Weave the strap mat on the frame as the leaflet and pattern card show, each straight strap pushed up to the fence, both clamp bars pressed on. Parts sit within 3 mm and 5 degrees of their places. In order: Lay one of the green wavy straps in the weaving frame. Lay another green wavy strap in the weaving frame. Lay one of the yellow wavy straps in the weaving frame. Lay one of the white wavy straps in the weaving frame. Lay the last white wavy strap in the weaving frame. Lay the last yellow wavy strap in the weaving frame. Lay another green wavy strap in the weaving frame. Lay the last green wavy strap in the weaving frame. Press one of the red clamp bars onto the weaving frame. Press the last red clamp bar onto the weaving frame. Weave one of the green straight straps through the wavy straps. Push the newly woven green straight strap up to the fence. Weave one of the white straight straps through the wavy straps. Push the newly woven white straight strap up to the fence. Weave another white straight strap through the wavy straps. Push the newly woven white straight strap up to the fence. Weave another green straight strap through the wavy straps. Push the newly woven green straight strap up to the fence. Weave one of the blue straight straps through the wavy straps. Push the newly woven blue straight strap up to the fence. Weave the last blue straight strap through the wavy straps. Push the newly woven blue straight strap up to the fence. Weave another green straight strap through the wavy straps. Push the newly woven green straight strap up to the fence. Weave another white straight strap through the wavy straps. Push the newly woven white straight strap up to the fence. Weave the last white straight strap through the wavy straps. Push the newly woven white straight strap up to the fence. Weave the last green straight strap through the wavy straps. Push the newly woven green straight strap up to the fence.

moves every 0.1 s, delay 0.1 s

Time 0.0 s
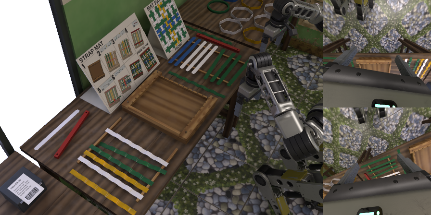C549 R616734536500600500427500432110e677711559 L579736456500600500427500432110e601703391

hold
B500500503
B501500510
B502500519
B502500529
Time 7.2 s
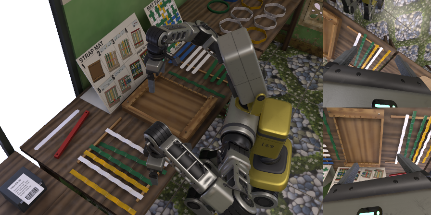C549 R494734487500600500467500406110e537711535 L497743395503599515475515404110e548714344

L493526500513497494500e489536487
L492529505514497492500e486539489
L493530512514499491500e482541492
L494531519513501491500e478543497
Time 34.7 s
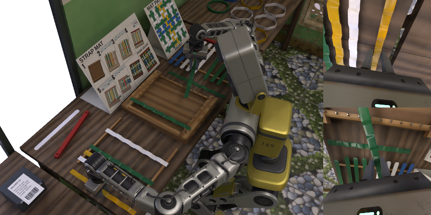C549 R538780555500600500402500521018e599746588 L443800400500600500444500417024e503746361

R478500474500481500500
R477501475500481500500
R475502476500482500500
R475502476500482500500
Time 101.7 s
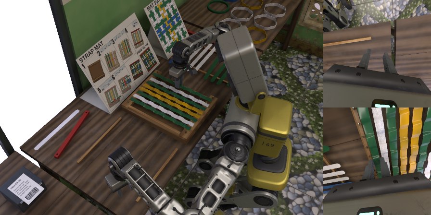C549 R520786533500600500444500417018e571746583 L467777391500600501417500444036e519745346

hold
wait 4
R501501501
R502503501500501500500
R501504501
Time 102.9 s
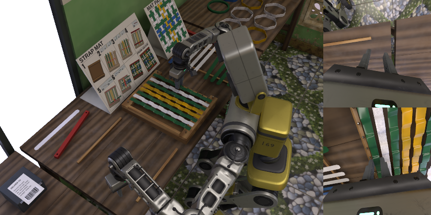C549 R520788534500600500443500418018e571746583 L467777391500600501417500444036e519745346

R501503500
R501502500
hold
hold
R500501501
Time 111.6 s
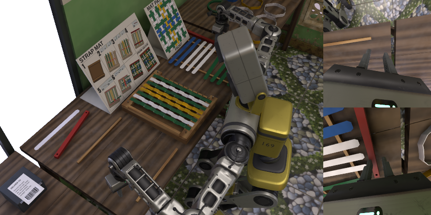C549 R579797631499600500556500583028e631748580 L467777390500600501417500444036e520744346

hold
hold
R500510500500500499472
hold
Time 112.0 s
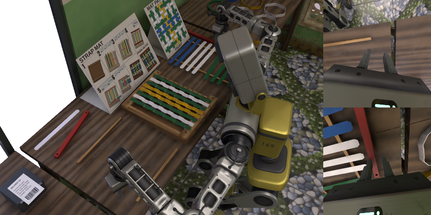C549 R579797631499600499556501583026e630748580 L467778390500600501417500444036e520744346

hold
hold
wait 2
R501506501
R501502501
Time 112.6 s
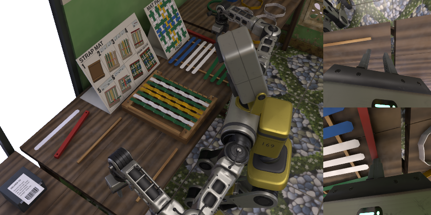C549 R579797631499600500556500583000e630748580 L467778390500600501417500444036e520744346

R500494501
R497488502501500500530
R488489506
R481496510500501500500
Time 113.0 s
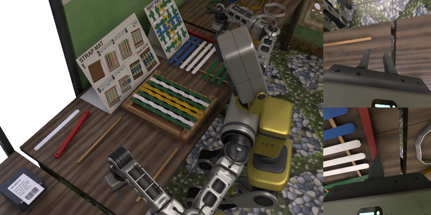C549 R578794631500600501556500583012e630748580 L467777391500600501417500444036e520744346

R478500513
R478500513500501500500
R480500512
R483500510500501500500
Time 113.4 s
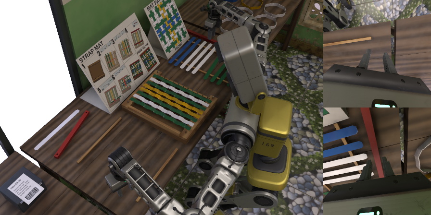C549 R569793636500600500558500582030e620748584 L467777391500600501417500444036e520744346

R487500508
R490501506
hold
R498500501501500500500
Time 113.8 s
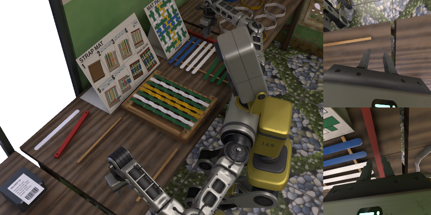C549 R564793640500600499558501581030e612748586 L467777391500600501417500444036e520744346

hold
R500500500
hold
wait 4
R501502501500500500496
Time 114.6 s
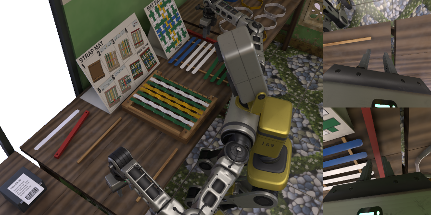C549 R563793640500600500558500581030e611748586 L467777391500600501417500444036e520744346

R501505503
R501507503
R500509501
R500509500
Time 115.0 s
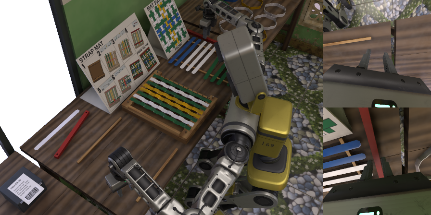C549 R564796641500600500558500581026e611748587 L467777391500600501417500444036e520744346

R501509500
R501507500
R501505500
R500503500
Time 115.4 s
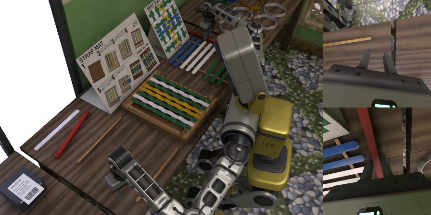C549 R564799641500600500558500581026e612749586 L467777391500600501417500444036e520744346

hold
hold
hold
R500499500500500500474
hold
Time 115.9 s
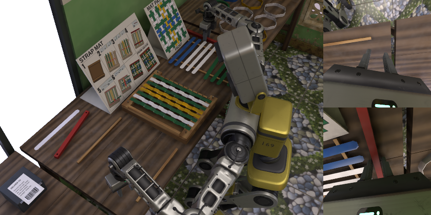C549 R564800641500600500558500581026e612749586 L467777391500600501417500444036e520744346

R500500500
hold
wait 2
R500492500
R501483501
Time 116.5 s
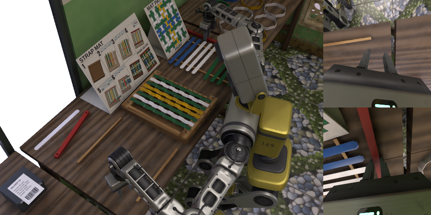C549 R564800641500600500558500581017e612749586 L467777391500600501417500444036e520744346

R500474501
R501470498
R507469489500497499500
R513470478500494499500
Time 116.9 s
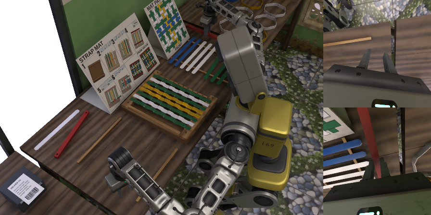C549 R564789640500600500558500581017e611747587 L467777391500600501417500444036e520744346

R519479469499491500500
R523490464499489500500
R523496462499487500500e538507485 Le500500499
R518497460499485500500e532509486
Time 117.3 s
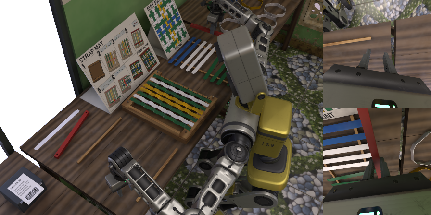C549 R572780629500600501548499588017e624747583 L467777391500600501417500444036e520744346

R505497458499484500500
R492497458499483500500
R481499459499482500500
R474501461499483500500
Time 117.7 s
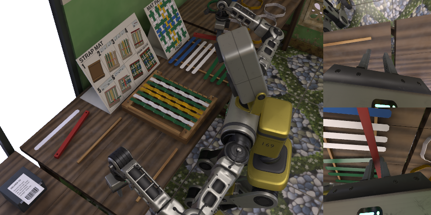C549 R575779611500600501526499597017e634750578 L467777391500600501417500444036e519744346

R472501461499483500500
R472501462499483500500
R473501462499483500500
R473500462499484500500
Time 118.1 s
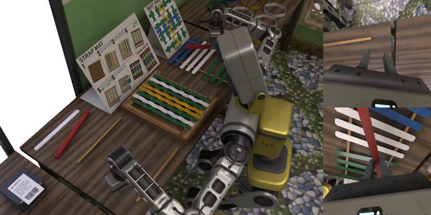C549 R564779594500600501500499600017e630749580 L467777391500600501417500444036e519744346

R473498462499484500500
R473498463499485500500
R475499463500486500500
R477500463500486501500
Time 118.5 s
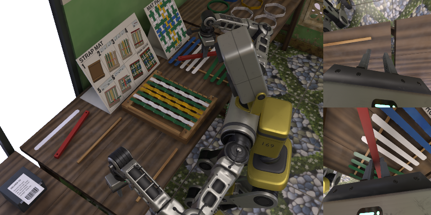C549 R553779580500600500479500598017e619747584 L467777391500600501417500444036e519744346

R477500462499487501500e470493506
R476500461499488500500e465492505
R476501461500488500500e461493504
R477501461500488500500e460494502
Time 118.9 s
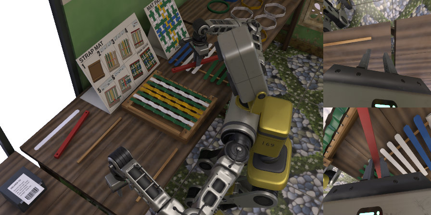C549 R542779561500600500458500591017e605745587 L467777391500600501417500444036e520744346

R478501460499489500500
R477502460499490500500
R478502460500490500500
R481502459500490501500
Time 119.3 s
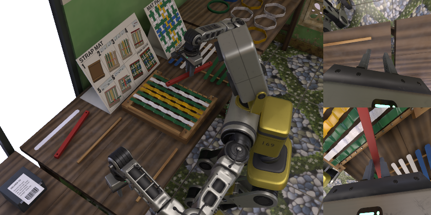C549 R532779544500600500443500582017e586743587 L467777391500600501417500444036e520744346

R485502457499490501500e459494487
R488501455499489500500e459491484
R492501455500490500500
R498501456500490500500
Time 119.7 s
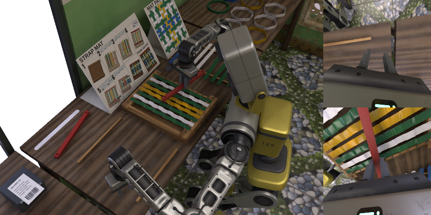C549 R525780525500600500431500572017e567740581 L467777391500600500417500444036e520744346

R509502458499491500500
R519501460499493500500
R526500463500494501500
R529500466500495500500
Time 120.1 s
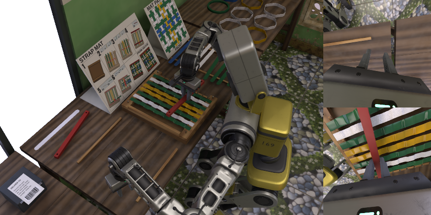C549 R528781506500600500422500563017e553738573 L467777391500600500417500444036e520743346

R528501471499495500500e484490483
R524503476499496500500
R516507484
R508511491500499499500
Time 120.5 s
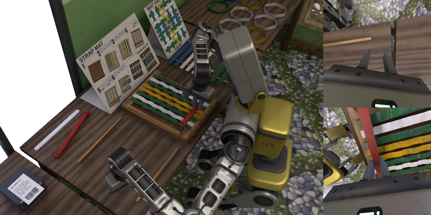C549 R539781495499600500418499557017e546734565 L467778391500600501417500444036e520744346

R503509496
R501503499
hold
hold
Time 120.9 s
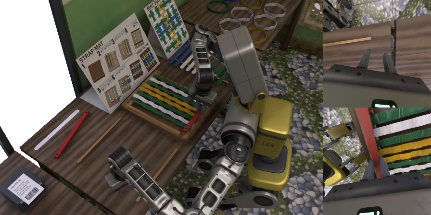C549 R542785491500600500417500556017e543735563 L467777391500600501417500444036e520744346

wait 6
R500500499
R500499498
R499500498
hold
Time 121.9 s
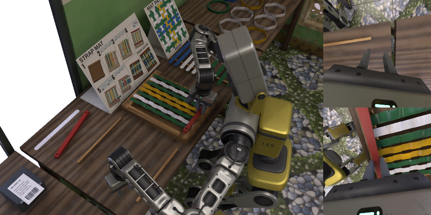C549 R542785491500600500417500556017e543735563 L467777391500600501417500444036e520744346

R500502500
R500503501
R500503500
R500503500
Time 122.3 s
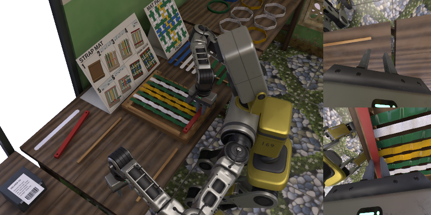C549 R542785491500600500417500556017e543735563 L467777391500600501417500444036e520744346

R500503500
R500503500
hold
hold
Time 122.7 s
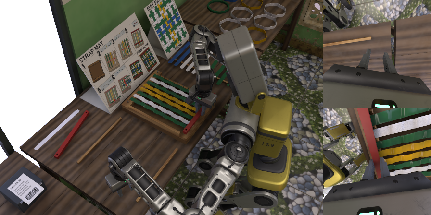C549 R542787491500600500417500556017e543736563 L467777391500600501417500444036e520744346

hold
R500500500
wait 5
R500502500
R500503500
hold
R500502499
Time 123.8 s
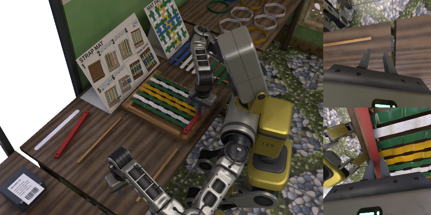C549 R542788491500600500417500556017e542737563 L467777391500600501417500444036e520744346

R500503499
hold
R500503500
R500503500
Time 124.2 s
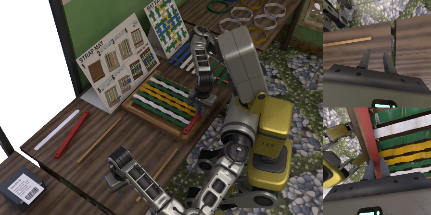C549 R542788491500600500417500556017e542737562 L467777391500600501417500444036e520744346

R500504500
R501506500
R501507500
R501508501
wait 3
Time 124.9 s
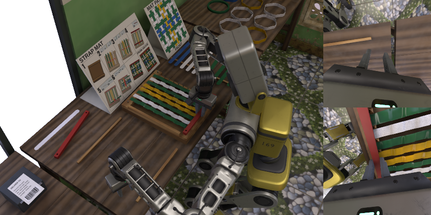C549 R542788491499600500417500556017e543737563 L467777391500600501417500444036e520744346

hold
hold
hold
hold
R500505501
R500503501
R500501501
R500499501
R500498501
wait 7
R500500500500500500500
hold
hold
hold
R500500500500500500515
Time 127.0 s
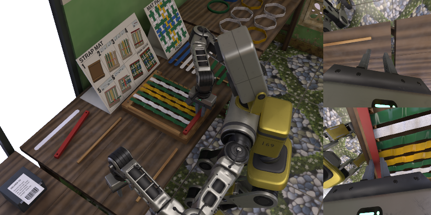C549 R542788491500600499417500556017e543737563 L467777391500600501417500444036e520744346

R500500500500500500508
hold
hold
hold
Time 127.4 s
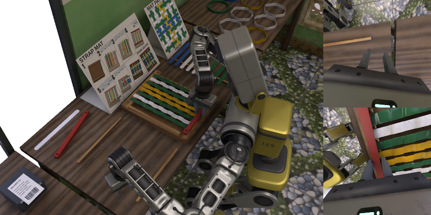C549 R542788491500600499417500556025e543737563 L467777391500600501417500444036e520744346

hold
R500491501 L504500494
R499481502 L508501487
R496476504500498500500 L510501481500499500500
R492478508500495500500 L511501477
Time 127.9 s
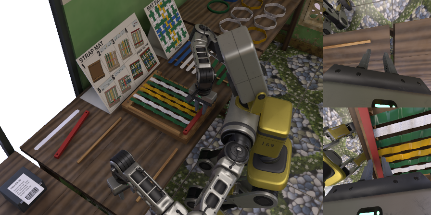C549 R542784491500600499417500556025e543735563 L468777388500600501417500444036e522745345

R486486516500490500500 L514501473
R481493524500486500500 L516501470499499500500
R479498527500484500500 L517502469
R479500526501483500500 L517502469500499500500
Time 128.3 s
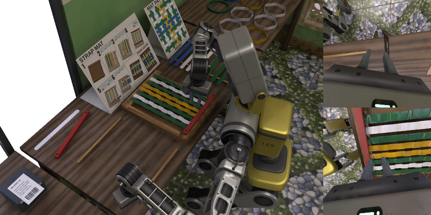C549 R535777499500600499409500541025e548735568 L475778375500600500418500442036e532747340

R479500526501483500500e514505512 L518501469
R479500526500484500500e517497512 L518500469500499500500
R479500526500484500500e515498510 L518500470e525508494
R480500525501484500500 L518502470500499500500e524507495
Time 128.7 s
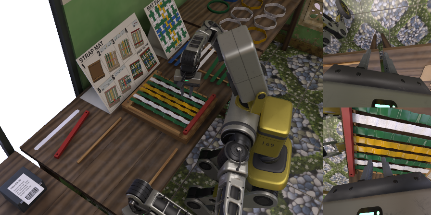C549 R526777510500600499402501518025e555738574 L483778361499600500419500441036e544749336

R479500526501484500500 L520502471500499499500e527501496
R478500527500484501500 L522500472500499499500e529495496
R478501528500483501500 L523499473500498500500e532491497
R478502527500483500500e506500503 L525500473e534488500
